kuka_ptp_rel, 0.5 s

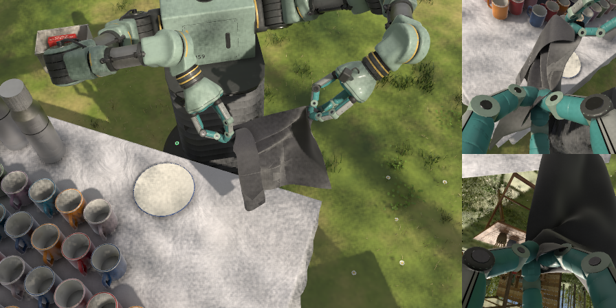R joints 120 28 -85 102 -113 85 128, 539 -10 380, 54 39 -74, -37 91 20, 1, tips 0 -8 144, 2 7 142, -8 -4 141. L joints 136 41 -124 67 -41 92 -130, 552 192 439, 13 -78 -61, -56 -56 61, 0, tips 0 5 143, 6 -4 145, -6 -2 144. Torso joints 207. Camera 1193 -54 1278, -56 4 -83, 15 99 -5

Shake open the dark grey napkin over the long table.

R: PTP_REL {A1 -3.21, A2 2.95, A3 0.68, A4 6.47, A5 -2.78, A6 -3.90, A7 1.23}
R: GRIP(22.1)
L: PTP_REL {A1 -0.13, A2 -12.54, A3 -1.84, A4 -20.66, A5 -9.53, A6 19.59, A7 -11.65}
L: GRIP(29.3)
